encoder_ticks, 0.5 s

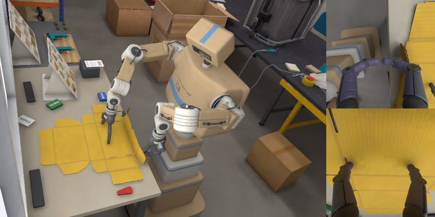R joints 97 -6 -122 64 -61 14 77, 464 -80 814, 9 1 -100, 8 100 1, 126, tips 0 -75 145, 0 74 146. L joints 109 13 -122 123 -58 0 11, 288 155 841, -1 0 -100, 100 -7 -1, 5, tips 0 11 130, 0 -10 130. Torso joints 468. Base. Camera 862 961 1942, -44 -64 -62, -89 41 21
3152,1984,661,2773,1359,2203,2928,126,0,-75,145,0,74,146,3286,2199,660,3448,1393,2052,2171,5,0,11,130,0,-10,130,468,0,0,2048

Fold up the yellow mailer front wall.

3130,1970,645,2749,1367,2202,2921,126,0,-75,146,0,75,147,3290,2169,646,3259,1400,2148,2037,32,0,31,130,0,-25,131,467,0,0,2048
